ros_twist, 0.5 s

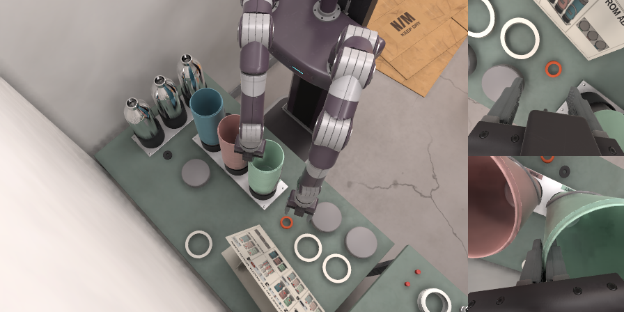R 429 124 329, 2 -2 -100, -53 85 -3, 9. L 424 366 181, 17 10 -98, 42 -91 -2, 70. Base. Camera 754 446 1574, -22 -27 -94, -71 70 -4

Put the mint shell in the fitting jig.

right_twist: {linear: {x: 0.000, y: -0.001, z: -0.005}, angular: {x: 0.00, y: -0.01, z: 0.00}}
right_gripper: {position: 0.000}
left_twist: {linear: {x: -0.004, y: -0.005, z: -0.047}, angular: {x: -0.11, y: 0.14, z: 0.00}}
left_gripper: {position: 0.070}
cmd_vel: {linear: {x: 0.000, y: 0.000}, angular: {z: 0.000}}
